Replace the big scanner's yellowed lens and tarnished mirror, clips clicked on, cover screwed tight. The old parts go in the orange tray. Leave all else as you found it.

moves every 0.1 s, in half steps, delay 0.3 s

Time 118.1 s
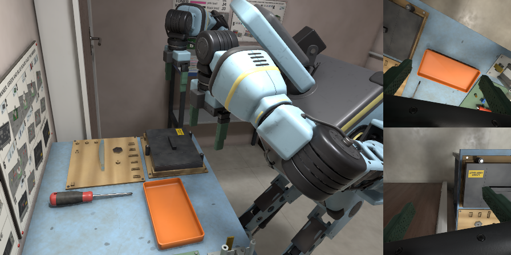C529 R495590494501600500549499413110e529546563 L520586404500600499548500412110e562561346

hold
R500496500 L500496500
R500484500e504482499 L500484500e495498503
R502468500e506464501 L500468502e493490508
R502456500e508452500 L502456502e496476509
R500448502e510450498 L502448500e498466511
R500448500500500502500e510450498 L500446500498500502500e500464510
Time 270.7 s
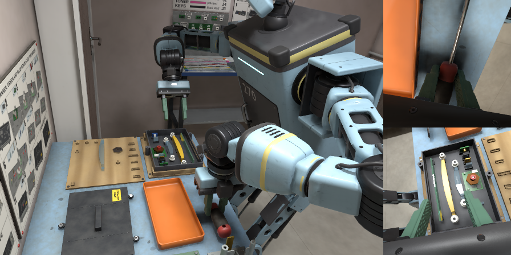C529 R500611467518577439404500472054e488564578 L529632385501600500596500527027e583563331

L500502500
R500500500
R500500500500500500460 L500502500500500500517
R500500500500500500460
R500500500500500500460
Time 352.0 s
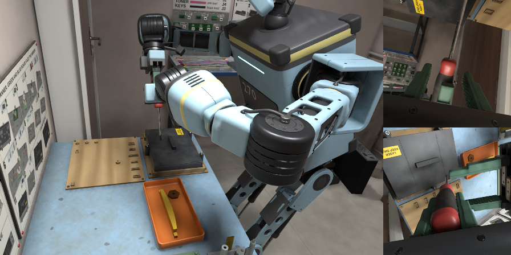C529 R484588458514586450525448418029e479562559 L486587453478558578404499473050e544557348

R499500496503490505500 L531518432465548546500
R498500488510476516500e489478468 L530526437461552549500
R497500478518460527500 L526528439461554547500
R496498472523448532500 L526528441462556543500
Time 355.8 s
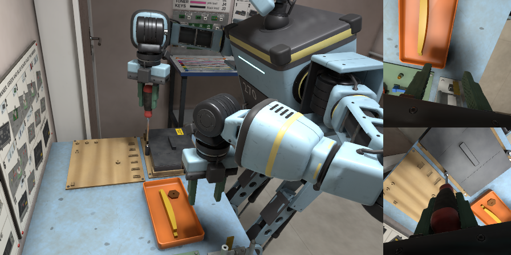C529 R479591446499600498597500478029e476549523 L520611373500600500596500527050e585558331

R496508501502616498500
R496508503500618498500
R497508505500620498500
R496508503500620498500
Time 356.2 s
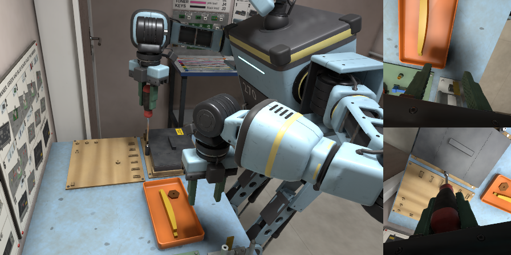C529 R478591446499600499578500437029e476548523 L520611373500600500596500527050e585558331

R498508502500618498500
R500508502500620500500
R501508504500620500500
R501508504500620500500e501492504
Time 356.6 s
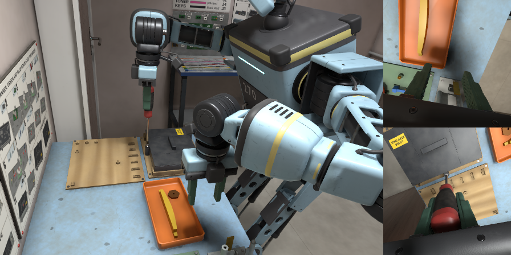C529 R478591446499600500502500400029e476547523 L520611373500600500596500527050e585559331

R500508502500620498500e501490504
R500508502500618498500 Le500492500
R502508502500620500500
R502508502500620500500
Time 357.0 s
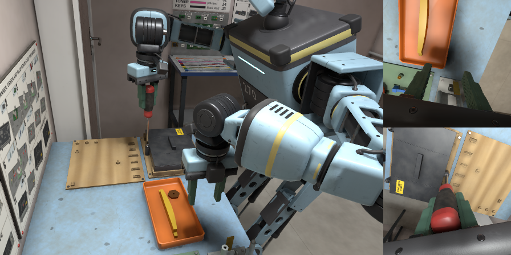C529 R478591447499600502425500434029e476545523 L520611373500600500596500527050e585558331

R502508500500620500500
R502508500500618500500
R502508498500618500500
R502508498500620500500
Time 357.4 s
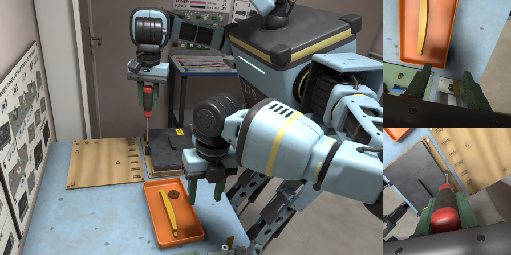C529 R479591447501600502401501516029e477543524 L520611373500600500596500527050e585557331

R502508498500620500500
R500508498500620500500
R499508496500618500500e503484504
R499508496500620500500
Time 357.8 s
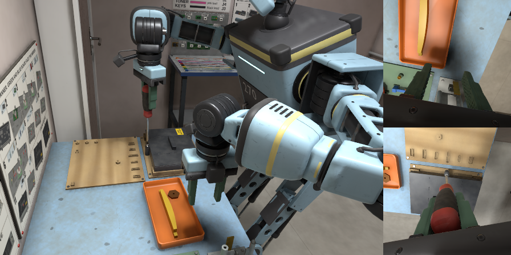C529 R479591447502600501449500586029e477542524 L520611373500600500596500527050e585557331

R499508496502620500500
R497506496502610500500
R498496498502570500500
R500488500500518500500
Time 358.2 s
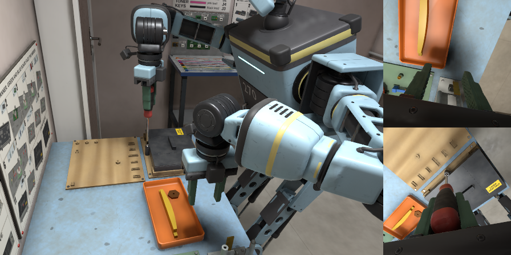C529 R480592446502600499534501594029e477539525 L520611373500600500596500527050e585558331

R500486502500456502500
R501494504500408502500
R501500504500386502500
R498500502500380502500
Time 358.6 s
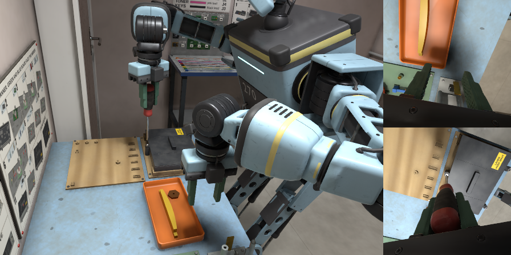C529 R479590446501600499564500577029e478536525 L520611373500600500596500527050e585558331

R499500504500378502500e498512498
R498500502500378502500
R496500503500380502500
R496502503500380500500
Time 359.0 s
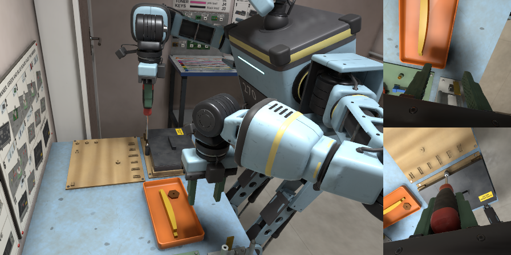C529 R479590447501600500486500599029e477539525 L520611373500600500596500527050e585558331

R498500500500380500500
R496500501500382502500e500504498
R496500499500386502500
R498500498500386502500
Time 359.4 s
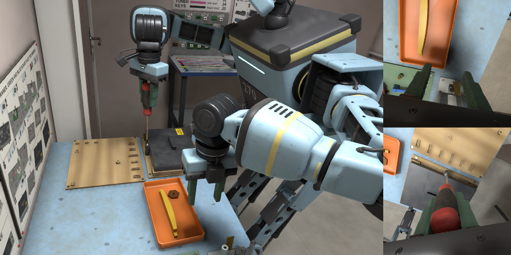C529 R479590447501600501414500551029e477542524 L520611373500600500596500527050e585557331

R498500498500386502500
R498500498500384502500
R498500498500384500500
R499500496500382500500
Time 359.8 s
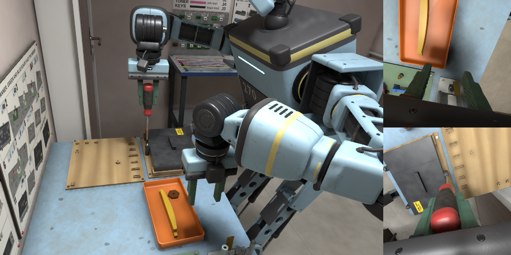C529 R478590447499600502405500469029e477544524 L520611373500600500596500527050e585557331

R499500496500380502500e500502498
R499500496500380502500
R502498498500380502500
R502500498500380502500
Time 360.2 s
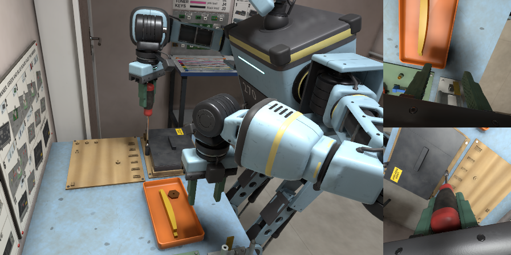C529 R478590447499600501463500407029e476546523 L520611373500600500596500527050e585557331

R502508498500380502500
R504518497502382500500
R502516498500414500500
R502508500500462500500
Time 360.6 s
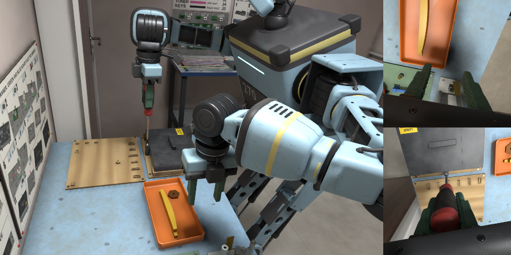C529 R478590446498600499548500412029e476547523 L520611373500600500596500527050e585558331

hold
R500508500
Re500496502
R500508500500536500500e503470504
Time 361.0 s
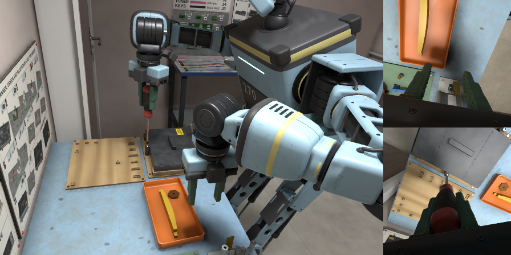C529 R478591446499600498584500446029e476550523 L520611373500600500596500527050e585558331

R498506502500584500500e503468505
R496506503500614498500
R496506503500622498500
R498506502500622498500
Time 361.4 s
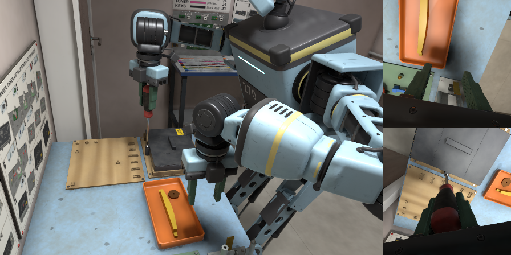C529 R478591446498600499574501432029e476547523 L520611373500600500596500527050e585557331

R499506504500624498500e501490504
R501506504500624498500
R501506504500624498500
R502506502500624498500
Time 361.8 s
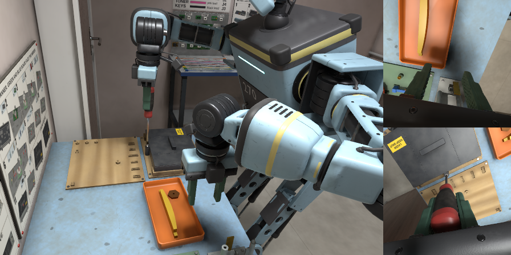C529 R478592446498600500495500400029e477544524 L520611373500600500596500527050e585557331

R502506502500624498500e502486502
R502506502500624498500
R502506502500624498500
R502506500500622500500
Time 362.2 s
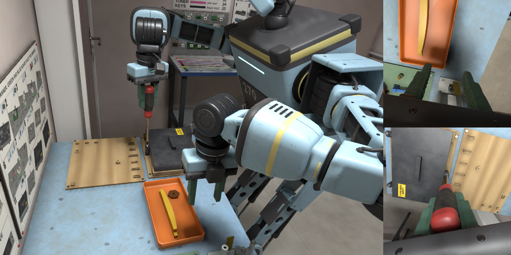C529 R478592447499600502419500442029e477542524 L520611373500600500596500527050e585558331

R504506499500622500500
R504506499500624500500
R502506498498624500500
R502506498500622498500e504480501
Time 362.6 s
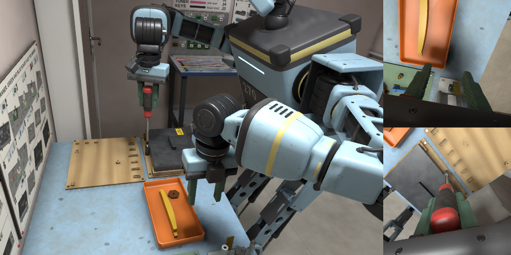C529 R479592447501600502404500527029e477539524 L520611373500600500596500527050e585558331

R501506496500624498500
R501506496500624500500
R501506496500624500500
R499506496500624500500
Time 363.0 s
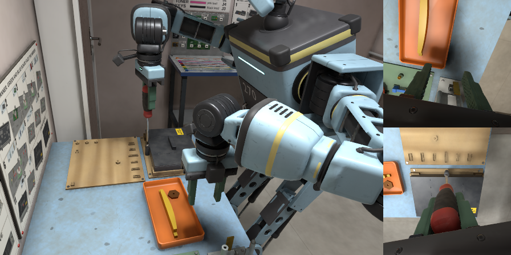C529 R479592447502600501460500592029e478536525 L520611373500600500596500527050e585558331

R497506496500622498500
R498498498500588498500
R500488500
R500484500500474500500
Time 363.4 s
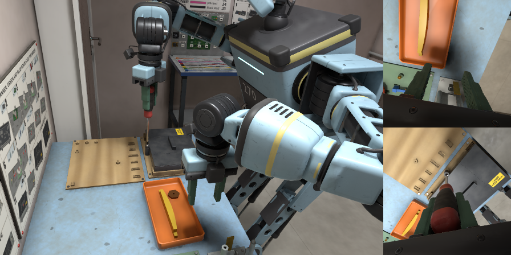C529 R480592446501600499547500588029e479532525 L520611373500600500596500527050e585558331

R500490502500418502500
R501498504500390502500e496512501
R499502504500380502500
R499500504500380502500
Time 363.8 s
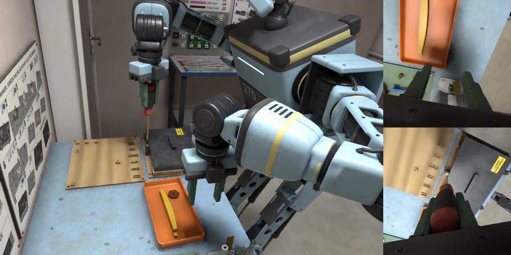C529 R479590446501600499555500584029e480530525 L520611373500600500596500527050e585558331

R499500504500380502500
R498500502500380502500
R496502503500380502500
R496500501500380502500e498512498
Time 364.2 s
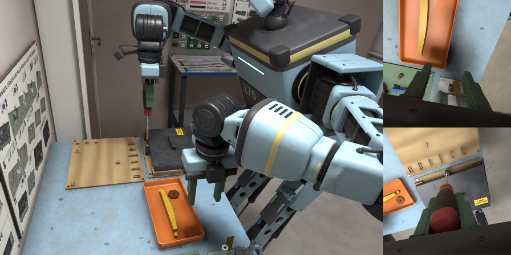C529 R479590447501600500471500596029e479534525 L520611373500600500596500527050e585558331

R496500501500378500500
R498500498500380500500
R498502498500380502500
R496498499500380502500e498508500
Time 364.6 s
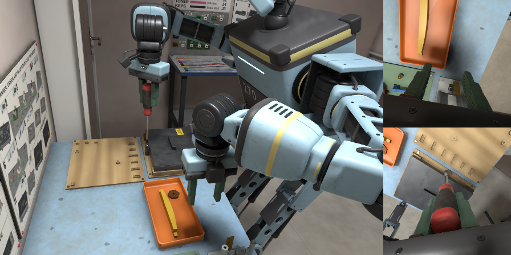C529 R479589447500600502407500537029e478538525 L520610373500600500596500527050e585558331

R498500498500380502500
R497500496500380502500
R499498496500378502500
R500502498500380500500e499506496
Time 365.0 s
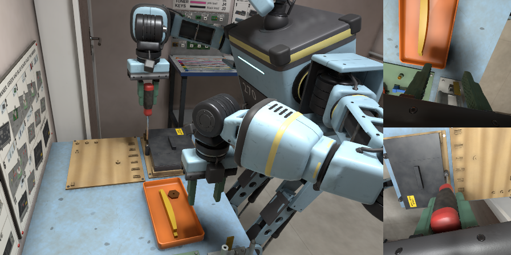C529 R478590447499600502413500451029e477540524 L520611373500600500596500527050e585558331

R499500496500378500500
R499498496500378502500
R502502498500380502500
R504508497500380502500
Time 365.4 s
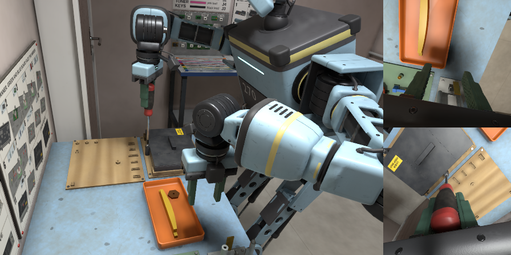C529 R478590446498600500484500401029e477543524 L520611373500600500596500527050e585558331

R504516497500382502500
R502516500500414502500
R500508500500464500500
R500506500502492500500
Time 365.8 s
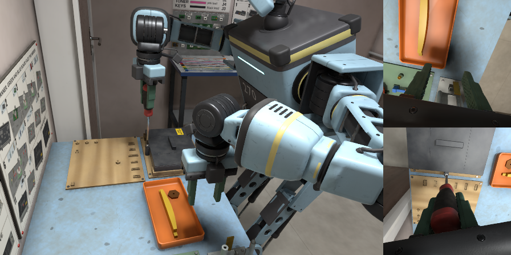C529 R478591446498600499567500426029e476546523 L520611373500600500596500527050e585558331

hold
R500506502500502500500
R498508502500536498500e500494502
R496508503500584498500
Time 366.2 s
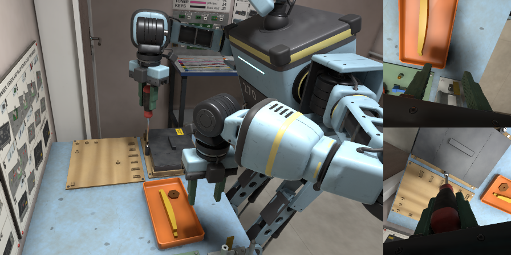C529 R478592445498600499585501447029e476547523 L520611373500600500596500527050e585558331

R496508503502614498500
R498508502502624498500
R499508504500624498500
R499508504500624498500
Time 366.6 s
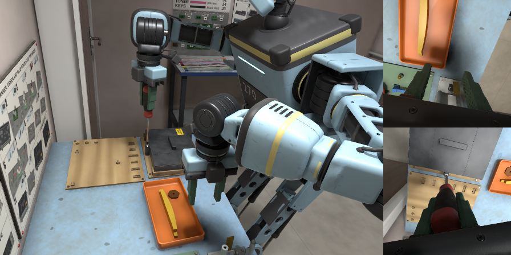C529 R478592446498600499558500419029e476546524 L520611373500600500596500527050e585558331

R501508504500622498500
R500508502500624498500e502488500
R500508502500624498500
R502508502500624498500
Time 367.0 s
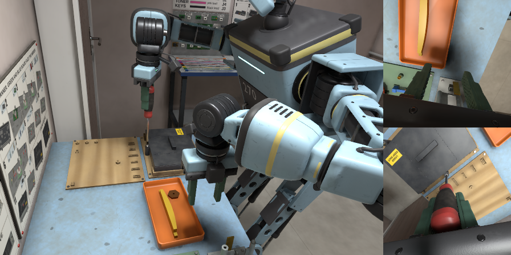C529 R478592447498600501473500404029e477545524 L520611373500600500596500527050e585558331

R502508502500622498500
R502508502500622498500
R502508502498622498500
R504508499500624500500e502488508
